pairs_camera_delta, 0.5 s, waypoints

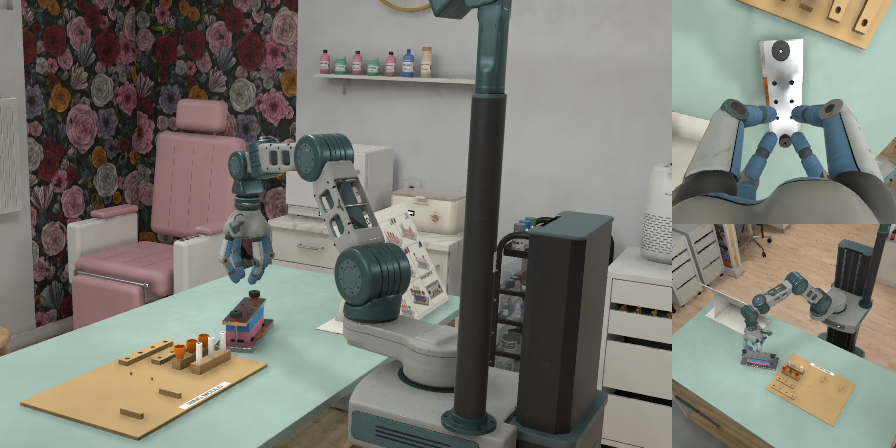R -212 120 2001, -3 98 20, -56 -18 81, 35, tips 0 -27 157, 27 0 158, 0 27 158, -27 0 158. Base. Camera 1522, 3 -98 -20

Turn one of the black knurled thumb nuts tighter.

position x=-8 y=+16 z=-42 rotation rx=+1.7 ry=-60.4 rz=-12.5 grip=+1 thumb thumb_x=+0 thumb_y=+0 thumb_z=+0 index index_x=+0 index_y=+0 index_z=-1 middle middle_x=+0 middle_y=+0 middle_z=-1 ring ring_x=+0 ring_y=+0 ring_z=+0 | base forward=+0 left=+0 turn_left=+0.0
